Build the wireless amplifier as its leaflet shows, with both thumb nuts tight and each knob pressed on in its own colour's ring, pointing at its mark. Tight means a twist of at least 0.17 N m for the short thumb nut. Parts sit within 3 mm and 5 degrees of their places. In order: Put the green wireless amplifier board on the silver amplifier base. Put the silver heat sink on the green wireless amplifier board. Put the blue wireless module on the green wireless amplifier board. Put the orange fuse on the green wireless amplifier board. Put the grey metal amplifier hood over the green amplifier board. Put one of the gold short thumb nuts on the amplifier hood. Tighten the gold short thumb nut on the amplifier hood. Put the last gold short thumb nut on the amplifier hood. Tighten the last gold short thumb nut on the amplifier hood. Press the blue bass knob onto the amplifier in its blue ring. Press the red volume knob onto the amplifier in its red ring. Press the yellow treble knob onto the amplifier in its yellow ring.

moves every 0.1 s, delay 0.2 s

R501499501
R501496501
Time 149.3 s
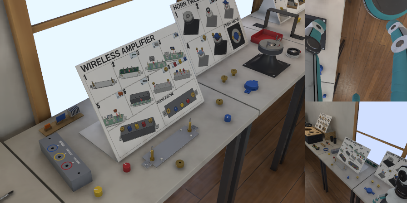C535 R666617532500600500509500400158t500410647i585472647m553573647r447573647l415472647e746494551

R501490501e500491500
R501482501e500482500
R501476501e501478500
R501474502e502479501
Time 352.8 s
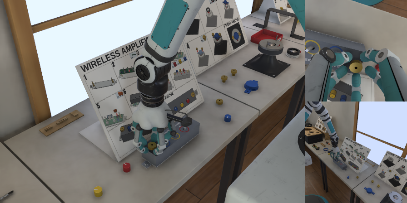C535 R499660422500600500403500476035t500475647i524492647m515521647r485520646l476492647e540508392

R501499500500450500500
R501499500500449500500
R502499500500449500500
R502499500500450500500
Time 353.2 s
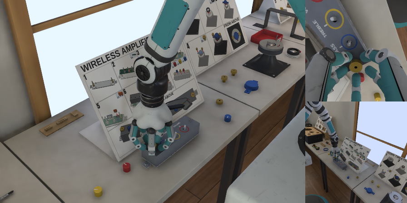C535 R499660422500600501448501415035t500475647i524492647m515521647r485520646l476492647e540508391

R501499500500450500500
R501500500500451500500
R501500500500460500500
R501499500500472500500
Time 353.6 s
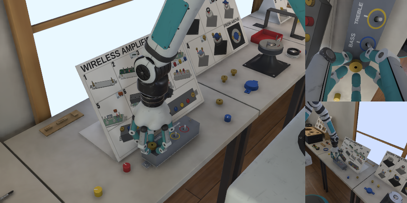C535 R499660421500600500513501401035t500475647i524492647m515521647r485520646l476492647e540508391

R502500500500485500500
hold
R501501500
R501501500
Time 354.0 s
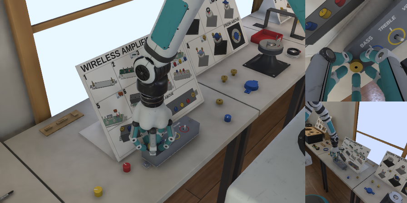C535 R499660421500600500562500422035t500475647i524492647m515521647r485520646l476492647e540509392

Rt500504500i496501500m498497500r502497500l503501500
Rt500505500i495502500m497496500r503496500l505501500
Rt500505500i495502500m497496500l505502500
Rt500505500i494502500m497496500r503496500l505502500
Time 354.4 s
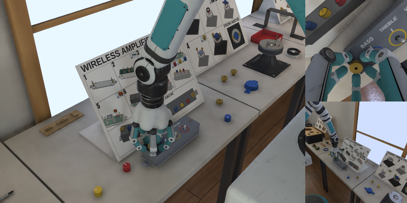C535 R499660421500600500563500423035t500475647i524492647m515521647r485520646l476492647e539509392

Rt500505500i494502500m497496500r503496500l505502500
Rt500500499i494502500m497496500r503496500l505502500
Rt500501499i497501498m499499499r500499499l502500499
Rt500507497i491503495m495494496r504494496l508502495
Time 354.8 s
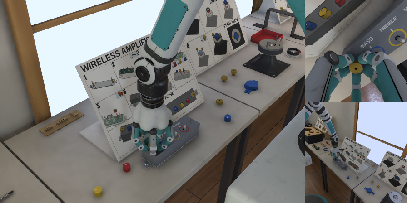C535 R499660421500600500563500422023t500481647i518494648m512516647r489516647l482494647e539509392

Rt500512495i485505491m492489492r508489492l515504491
Rt500515492i480506488m489485489r511485489l519506488
hold
Rt500513493r511486490l518505489
hold
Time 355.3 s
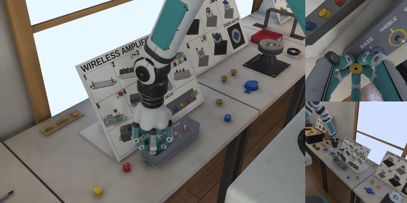C535 R499661421500600500563500422020t500482647i517495647m510515646r490514646l483495647e539509392

hold
R501499500500511500500
R501499500500524500500
R502499500500537500500
R502499500500547501500t500509495i487506492m494490494r506490494l513501493
R501499500500550501500t500510495i485506491m493489493r507488493l515501492
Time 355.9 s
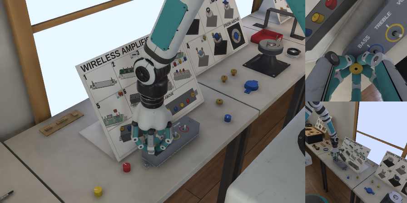C535 R499661421500600500553500415019t500482646i516494647m510514646r490514646l483496646e539509392

R501499500500551500500t500512493i482507489m491486491r509486491l518502490
R501499500500551500500t500513493m490486491l519503490
R501499500500551500500
R502499500500551500500
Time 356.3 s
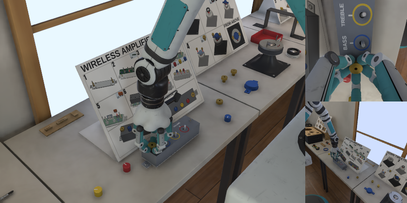C535 R499661422500600501476501403019t500482646i516494647m510514646r490514646l483495646e539509392

R502499500500551501500
R502499500500552501500
R501499500500552500500
R501499500499551500500
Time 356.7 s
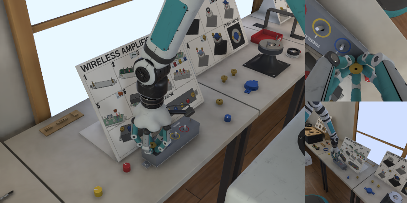C535 R499661422500600501414501449019t500482646i516495647m510514646r490514646l483495647e539509392

R501499500500551501500
R502499500500551501500
R502499500500551500500
R502499500500551500500
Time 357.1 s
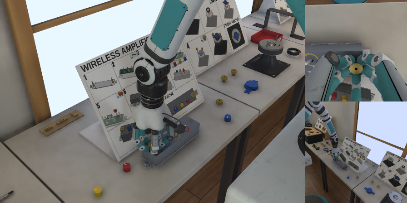C535 R499661422500600501403500525019t500482646i516495647m510514646r490514646l483495647e539509392

R502499499500551501500
R502499500500551501500
R501499500500551500500
R501499500500551500500
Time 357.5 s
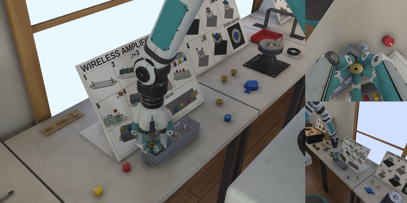C535 R499661422500600501449500586019t500483646i516495647m510514646r490514646l483495647e539509392

R502499500500551501500i482507488m490485490r509485490l519502489
R502499500500552501500
R502499500500552500500
R502499500500551500500
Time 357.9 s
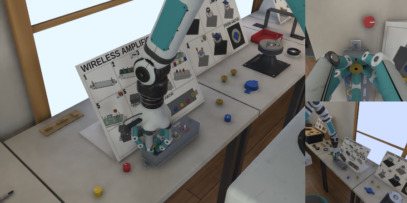C535 R499661422500600500525500597019t500483646i516495647m511514646r490514646l483495646e539509392

R502499500500551501500
R502498500500551501500
R501498500500551500500
R501499500500551500500
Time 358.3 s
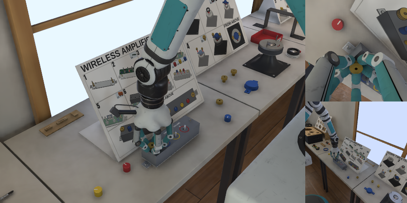C535 R499661421500600500587500550019t500482646i517495647m511514646r490514646l483495646e539509392

R501499500500544500500
R501498500500533500500
R501498500500520500500
Rt500510494i485506491m492489492r508489493l516501491
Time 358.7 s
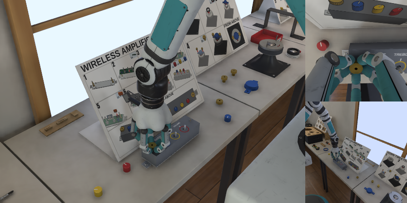C535 R499661421500600500598500478019t500482646i517495647m511514646r490514646l483495646e539509392

Rt500509496i487506493m493490494r506491495l514500493
hold
Rt500509496i488505493m494491494r506492495l513501493
Rt500504498i494502497m497496497r503496498l506501497
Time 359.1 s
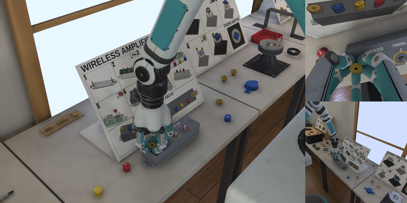C535 R499661421500600500592500461019t500482646i517495647m510514646r490514646l483494647e539509392

Rt500500499i499500500m500500499r500500499l500501500
Rt500499500i500499500m501500500r500501500l499500500
Ri501500500
Rt500499500i501500499m501500500r500500499l500499500
Rt500498499i502500499m501501499r499501499l499499499
Rt500494499i506498499m503505499r496505499l494497499
Rm503505500r496505501
Ri504498500m502504501r497504501l495499500
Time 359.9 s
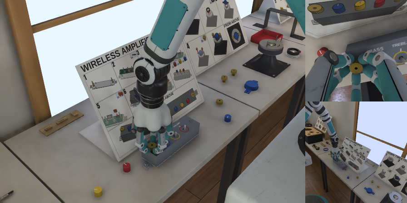C535 R499661421500600500592500461024t500480647i519494647m512516646r489516646l481494647e539509392

Rl498500501
R502498500
R502496500
R501496500500492501500
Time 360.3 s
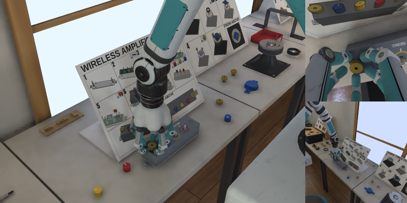C535 R499661421500600500592500461035t500474646i524492646m515521647r485520646l476492646e539509392

R501498500500481500500
R501499500500468500500
R501499500500456500500
R501499500500450500500
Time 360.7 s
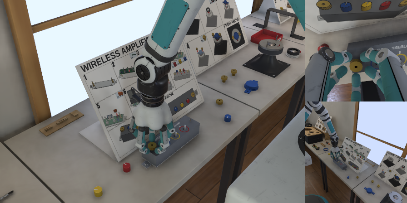C535 R499660421500600500597500475035t500474646i524492646m515521647r485521646l476492647e540508391

R501499500500449500500
R501499500500449500500
R501499500500449500500
R502499500500449500500
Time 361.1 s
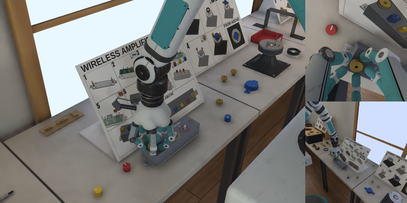C535 R499660421500600500589500545035t500474646i524492646m515521647r485521646l476492647e540508391

R502499500500449500500
R501499500500449500500
R501500500500449500500
R501500500500449500500
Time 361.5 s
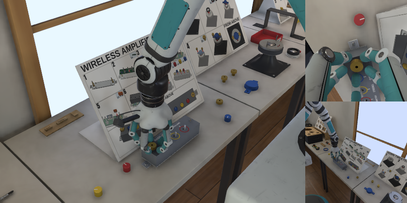C535 R499660421500600500531500595035t500474646i524492646m515521647r485521646l476492647e540508391

R501499500500449500500
R501499500500449499500
R502499500500449499500
R501499500500449500500
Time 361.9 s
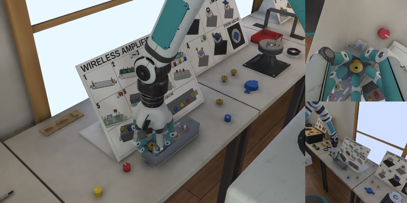C535 R499660421500600501463499593035t500474646i524492646m515521647r485521646l476492647e540508391

R501499500500449500500
R501499500500449500500
R501499501500449500500
R502499501500449500500
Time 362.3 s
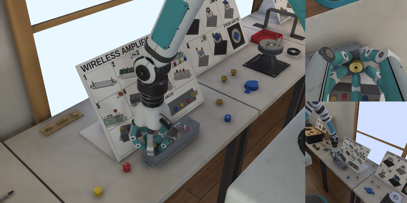C535 R499660422500600501405500530035t500474646i524492646m515521647r485521646l476492647e540508391

R502499500500449500500
R501499500500449500500
R501499500500449500500
R501500500500449500500
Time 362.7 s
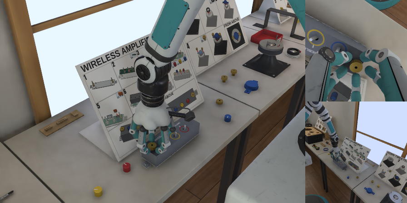C535 R499660422500600501411500454035t500474646i524492646m515521647r485521646l476492647e540508391

R501499500500449500500
R501499500501449500500
R502499500501449500500
R502499500500449500500
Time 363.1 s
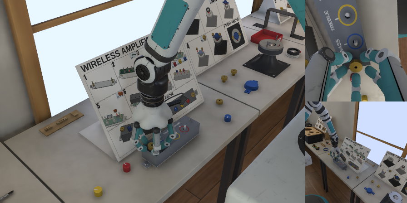C535 R499660422500600500470500404035t500474646i524492646m515521647r485521646l476492647e540508392

R501499500500453500500
R501499500500463500500
R501500500500476500500
R501501500500489500500
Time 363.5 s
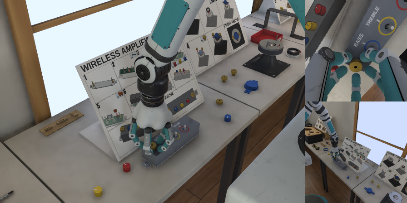C535 R499660421500600501545501411035t500474646i524492646m515521647r485521646l476492647e540508391

R501502500
hold
R502501500
Ri499501500m499498500r501499500l502501500
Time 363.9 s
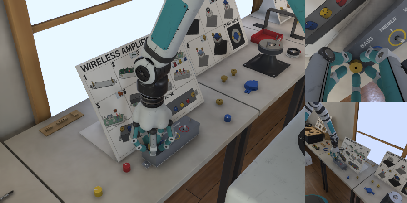C535 R499660421500600501564501423035t500474646i524492646m515521647r485521646l476492647e539509392

Rt500504501i496502500m497496500r503496500l506502500
Rm497495500
Rt500504500i495501500m497495499r503496500l506502499
Rt500506500i495501500m497495500r503496500l506502500
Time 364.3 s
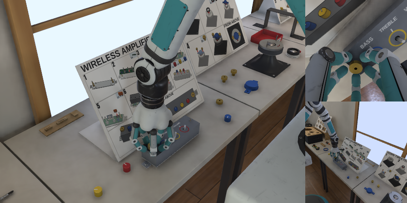C535 R499661421500600501563501423033t500475646i523493647m514519647r486520647l477493647e539509392

Rt500506500i495501500m497496500r503496500l506502500
Rt500505500i495502500m498498500r503496500l501500499
Rt500503498i497501498m497497498r502497498l505501497
Rt500508495i490503494m493491493r506492494l512504493
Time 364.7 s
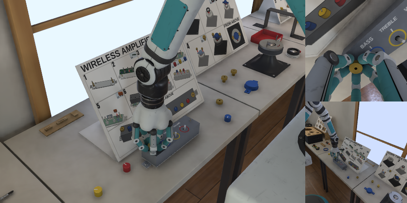C535 R499661421500600501563501423023t500480647i519494647m511515647r489516647l482494648e539509392

Rt500512493i485505490m490486490r510487490l519506490
Rt500510495i488504493m492489493r508489493l516505492
Rl515504492
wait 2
R501499500500512500500
R501499500500525500500
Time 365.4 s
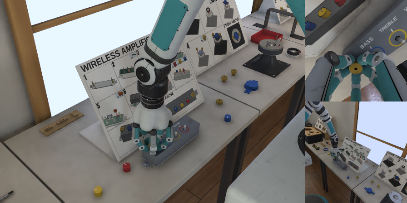C535 R499661421500600501563501423019t500482647i517495646m510514646r490514646l483495647e539509392

R501499500500537500500
R501499500500546500500l515503492
R501499500500550501500t500511495i487505493m490488492r508488493l517503491
R501499500500551501500t500513493i484506491m488486490r510486490l520504489
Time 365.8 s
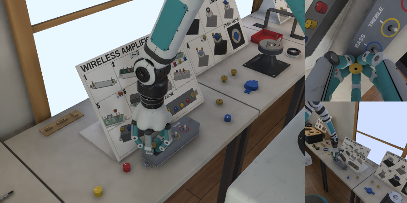C535 R499661421500600501541501409019t500482647i517494646m511514647r490514646l483495647e539509392

R502499500500551500500i483506490m488485489r510485490l520504488
R502499500500551500500
R501499500500551500500i484506490m488485489
R501498500500551500500
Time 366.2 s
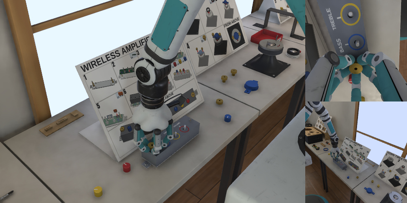C535 R499661422500600501457501410019t500482647i516494646m511514646r490514646l483495647e539509392

R502498500500552500500
R502499500500552501500
R502498500500551501500
R502498500500551500500
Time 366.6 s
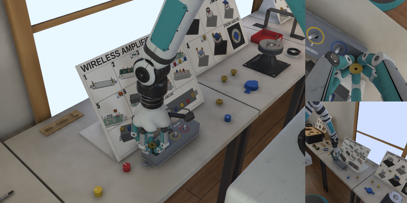C535 R499661422500600501406501467019t500482647i516494646m511514646r490514646l483495647e539509392

R501499500499551500500
R502498500500551501500
R502498500500551501500
R502499500500551500500m487486489r510485489l520503488
